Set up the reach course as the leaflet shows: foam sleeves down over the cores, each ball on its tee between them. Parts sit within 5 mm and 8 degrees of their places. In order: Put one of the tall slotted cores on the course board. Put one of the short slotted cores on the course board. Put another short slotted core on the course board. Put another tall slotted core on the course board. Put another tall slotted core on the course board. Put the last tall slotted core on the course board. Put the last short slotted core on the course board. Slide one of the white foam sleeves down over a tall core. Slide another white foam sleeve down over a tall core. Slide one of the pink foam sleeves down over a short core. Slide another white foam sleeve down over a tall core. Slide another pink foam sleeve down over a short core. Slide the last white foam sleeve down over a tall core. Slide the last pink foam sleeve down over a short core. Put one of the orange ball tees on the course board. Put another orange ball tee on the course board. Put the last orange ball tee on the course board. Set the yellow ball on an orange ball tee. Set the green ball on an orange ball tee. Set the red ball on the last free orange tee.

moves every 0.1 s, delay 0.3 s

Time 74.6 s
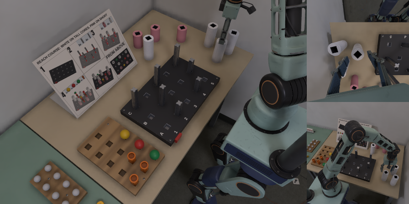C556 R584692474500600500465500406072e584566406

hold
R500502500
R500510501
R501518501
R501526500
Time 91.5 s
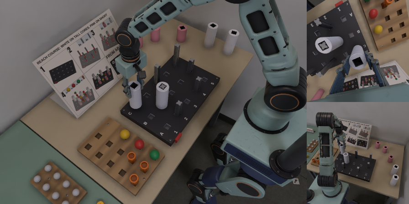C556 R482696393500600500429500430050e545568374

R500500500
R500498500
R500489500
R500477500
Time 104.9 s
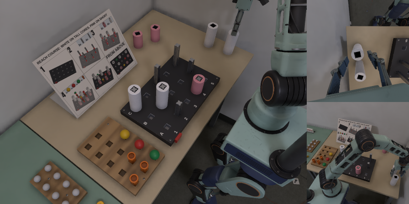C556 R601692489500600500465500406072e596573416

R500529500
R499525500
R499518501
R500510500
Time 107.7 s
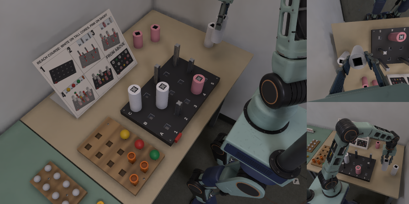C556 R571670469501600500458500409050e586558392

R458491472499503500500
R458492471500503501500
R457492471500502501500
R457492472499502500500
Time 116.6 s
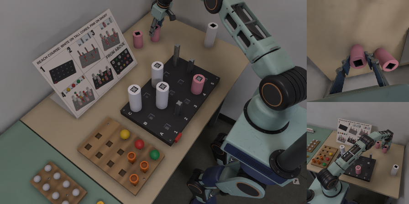C556 R503717513480597514442500418050e558617432

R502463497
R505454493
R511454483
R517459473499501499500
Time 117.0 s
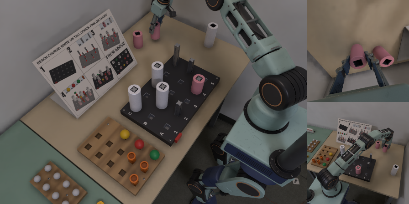C556 R503708513480597515442500418052e559610431

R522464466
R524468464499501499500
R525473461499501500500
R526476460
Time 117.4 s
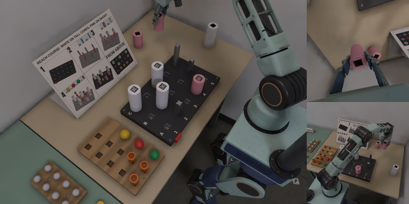C556 R510689502480597515441501419051e565588421

R527477458498501499500
R527480458498501499500
R528483457
R528486456499501499500
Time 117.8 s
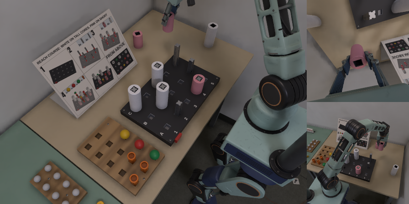C556 R521678484480597515440500420050e574569406

R528490456
R529495456498501499500
R529504456
R527513458499501500500
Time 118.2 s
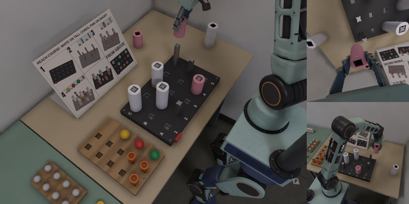C556 R534671465481597516439501421050e583557388

R519525469
R512533481
R505530492
R501519498
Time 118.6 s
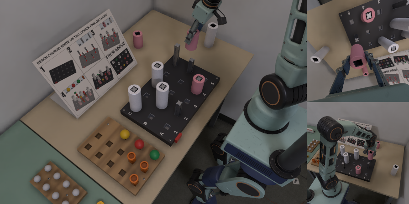C556 R545676448481597516438500422050e588552377

R500510500
R500504500
R500501500
hold
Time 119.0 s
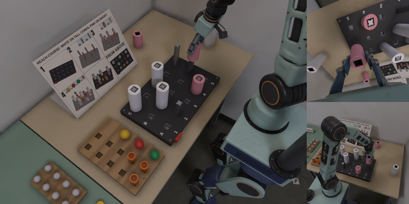C556 R546686446481597515438500421050e587554382

hold
R500501501
R500503501
R499504500501501500500
R499505500
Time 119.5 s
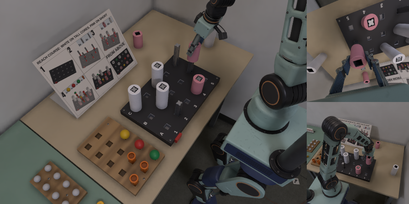C556 R546686446481597515438500421050e587554382

R500505500
R500506500
R500505500
R500503500
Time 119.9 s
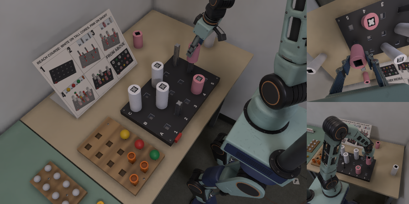C556 R546688446481597516437501422050e586554383

hold
hold
R500506500
R500513500
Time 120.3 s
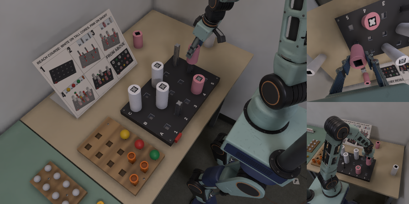C556 R546690446481597516437501422050e585555385

R500522500
R501528500
R501530500500500501500
R500529500
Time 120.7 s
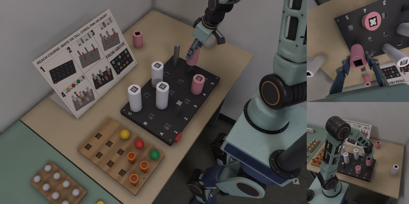C556 R546694446481597516437501422050e584557389

R500523500500500500500
R500515500500500500514
R500507500500500500512
hold
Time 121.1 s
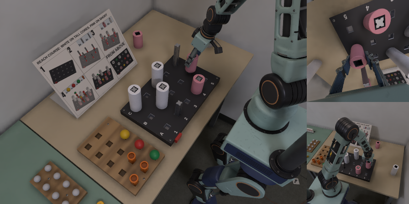C556 R546707446481597515437500422050e582563400

hold
R500497499
R500488499
R500477500
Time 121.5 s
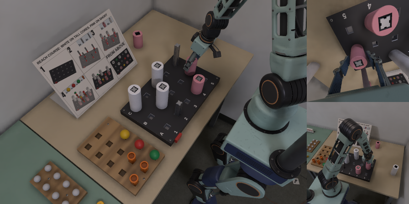C556 R546710446481597515437500422062e582564402

R501463502
R503455506499500499500
R510458518498499497500
R517466531496498495510
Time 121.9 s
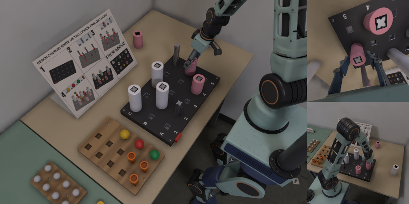C556 R546703446481597515438500422062e584559393

R522476541496499495500
R525483546496499495500
R526489548497499495500
R526494548497499496500
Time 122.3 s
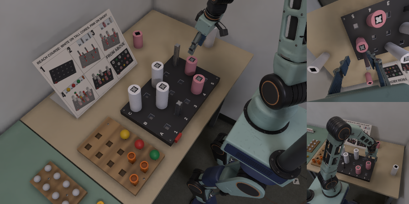C556 R551685456485598512439500421068e586556389

R526498548497499496500
R526500548497499495500
R525504547498499495500
R525508546498499496500
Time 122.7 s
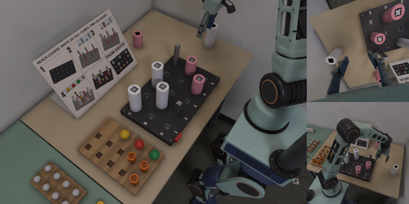C556 R563681477491599506440499420072e587564403

R522514540498499496500
R516519530499499497500
R508519516500500498500
R502516505
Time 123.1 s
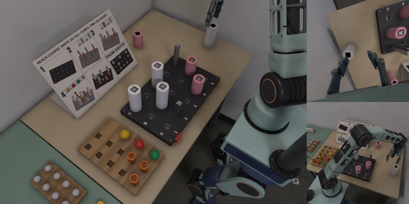C556 R574683497498600500442499419072e587578420

R499509500
R499504499
hold
hold
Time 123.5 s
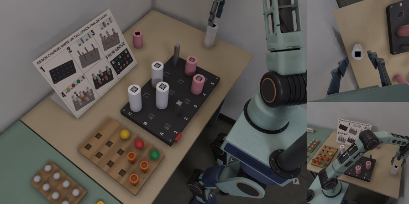C556 R577691503500600499442499419072e587584425

hold
R500507501
R501516501500499500500
R501525501
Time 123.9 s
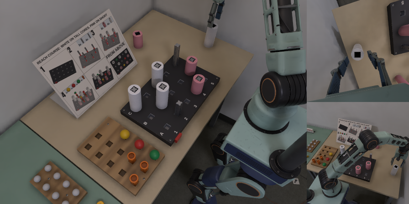C556 R577692503500600499442500419072e587583424

R500528500
R500525500
R500518500
R500509500
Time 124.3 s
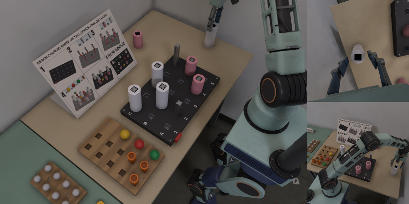C556 R577701503500600499442500418072e587588428

hold
R500500500
R500500500501500500460
R500500500501500500460
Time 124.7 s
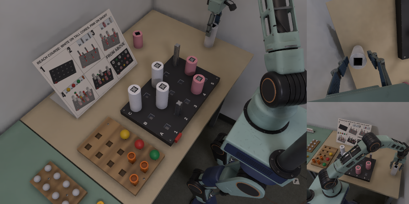C556 R577706503500600499442500418072e586590429

R500500500500500500460
R500500500500500500460
R500500500500500500460
R500500500500500500490
R500499500500500500490
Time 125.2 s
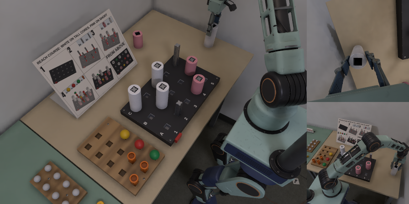C556 R577706503500600500442500418051e586589429

R500490500500500500490
R500478500
R499464499
R496456496499499500500
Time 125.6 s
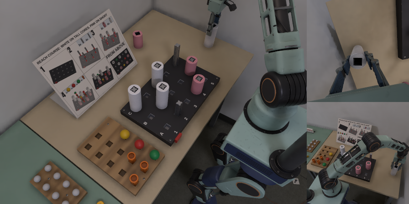C556 R577705503500600500442500418050e586588428

R487457488499496500500
R478461480500494500500
R473466474500494500500
R469470471499495500500
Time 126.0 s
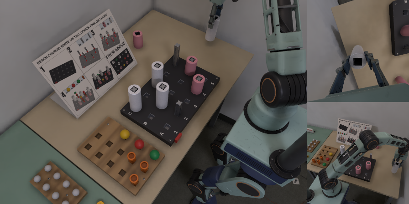C556 R576689502500600500444500417050e586580421

R468475470499495500500
R466478469499494500500
R465479468499495500500
R465481468499495500500
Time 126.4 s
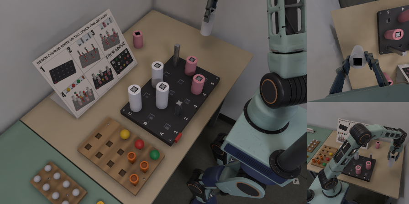C556 R563675490500600501451501413050e583569409

R465483467499494500500
R464484466499494500500
R464486467499495500500
R466489468499495500500
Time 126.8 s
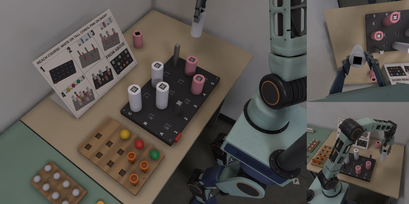C556 R548666476500600500459500409050e579563399

R473494474499496500500
R481500482499497500500
R490507492
R497511498
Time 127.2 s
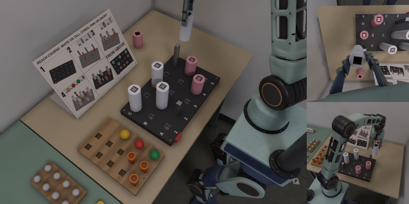C556 R533660462501600500466500406050e576559392

R500509500
R500504500
R500501500
hold
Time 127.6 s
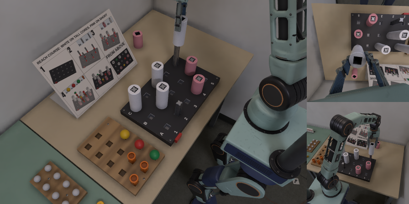C556 R529663458501600499468499405050e575560392

hold
R500501500501498500500
R498502500501493499500
R497504500500492499500
R497505501
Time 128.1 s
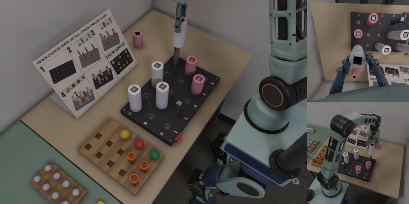C556 R529664458501600499468500405050e575560392

R499506500500499500500
R500506500
R500505500
hold
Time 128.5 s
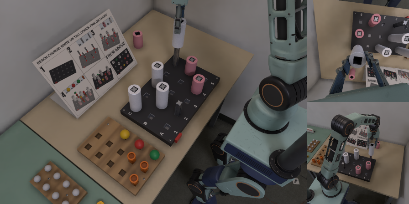C556 R528666459502600500476500403050e574561393

hold
hold
R500506500
R500515500
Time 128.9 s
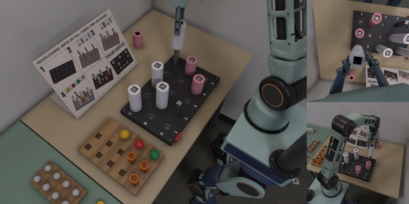C556 R528667458502600500476500403050e574561394

R500525500
R500532500
R500536500
R501538500
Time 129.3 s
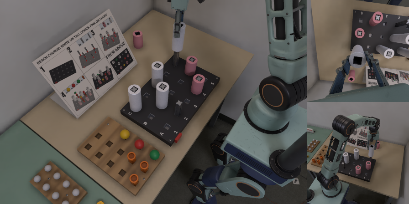C556 R528674458502600500476500403050e573563396

R501537500
R500533501
R500525500
R500517500501500500515
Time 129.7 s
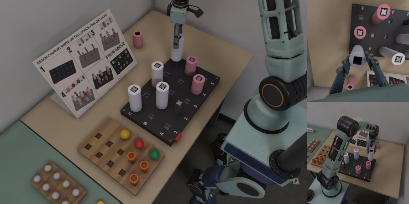C556 R528690458502600500476500403050e569568402

R500508500501500500512
R500502500500500500500
hold
R500498500
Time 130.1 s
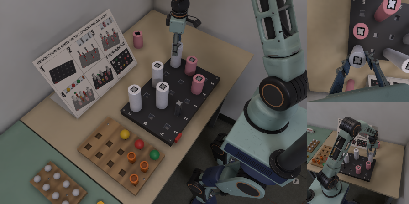C556 R528698458502600500476501403059e567571405

R500490500
R500479500
R500465500
R498456502500501501500
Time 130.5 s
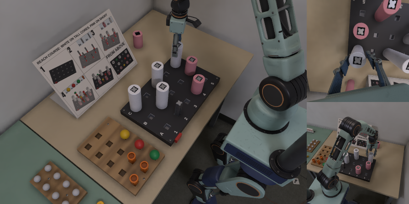C556 R528697459502600500476501403062e567570404

R490457509501504503500
R480465517501507504510
R470480525501508504500
R465494531502507504500
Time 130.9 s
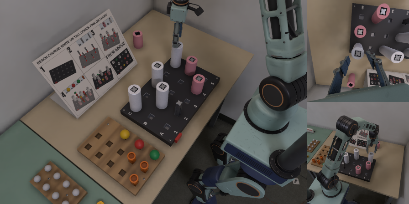C556 R526679460499600501473501404062e571564398

R462504533502507504500
R462511532502507505500
R463516532503507505500
R464519531503506505500
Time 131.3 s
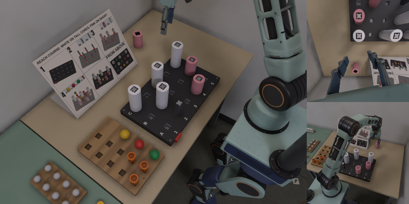C556 R512674473494600504463501407072e565572405

R465522530503506505500
R466525530503507505500
R466528529503507505500
R469530527503507505500
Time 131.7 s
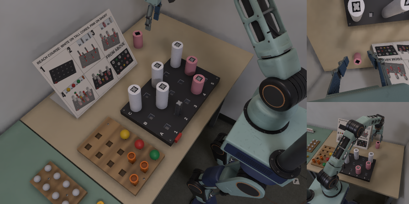C556 R496682486488599507453501412072e556586415

R475531522503506505500
R481530516503505505500
R490524509502503503500
R497518503
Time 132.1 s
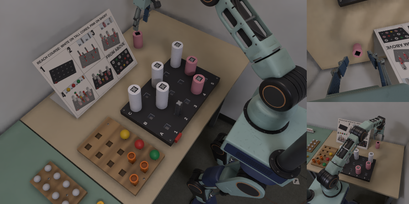C556 R483695498483598511444500417072e548606422

R500510501
R500504500
R500502500
hold
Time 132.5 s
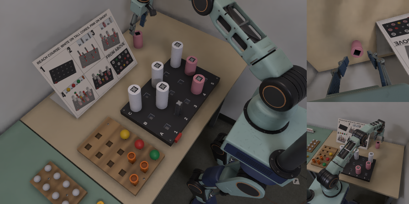C556 R480702500481597513442500418072e546612424

hold
hold
R500507501
R499516502
R499525501
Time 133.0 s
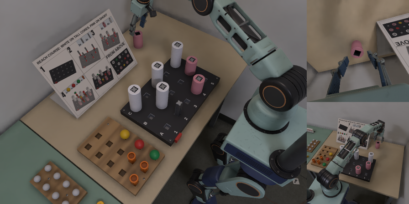C556 R480703500481597514442500418072e546612424

R499528500
R500524500
R500518501
R500510500
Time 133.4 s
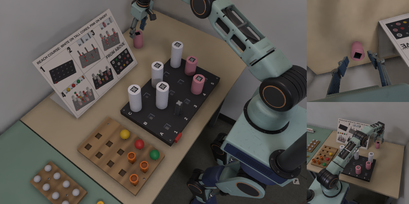C556 R480711500481597513442500418072e545618425

hold
hold
R500499500500500501460
R500500500500500501460
